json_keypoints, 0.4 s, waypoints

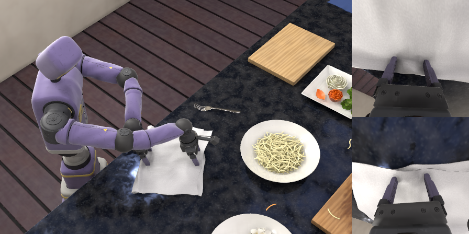R 520 -136 15, 24 -3 -97, -10 -99 0, 58. L 330 -121 15, 20 -2 -98, -10 -99 0, 58. Camera 502 -1169 1440, -3 66 -75, 100 -3 -6
{"right": {"points": [490.8, -133.0, 131.7, 523.6, -97.3, 15.3, 515.6, -174.9, 15.3]}, "left": {"points": [305.9, -118.5, 132.2, 326.4, -159.8, 14.9, 334.5, -82.6, 14.8]}}

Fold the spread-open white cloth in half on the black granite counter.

{"right": {"points": [489.5, -145.1, 128.0, 520.7, -119.8, 11.3, 514.8, -177.1, 11.5]}, "left": {"points": [304.8, -129.4, 128.6, 326.7, -160.5, 11.4, 332.5, -104.8, 11.1]}}
